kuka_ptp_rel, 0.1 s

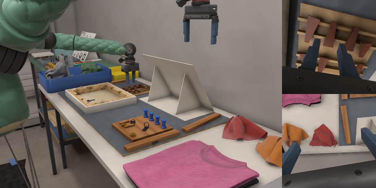R joints -26 127 26 107 120 -76 30, 703 -457 410, 0 0 -100, 0 100 0, 110. L joints 81 38 -92 75 -95 80 120, 939 278 71, 0 0 -100, 99 -11 0, 32. Torso joints 690. Base. Camera -106 -1094 530, 60 74 -30, 76 -64 -4

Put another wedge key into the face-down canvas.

L: PTP_REL {A1 -0.36, A2 -0.16, A3 -0.05, A4 -0.44, A5 -0.15, A6 -0.36, A7 -0.24}
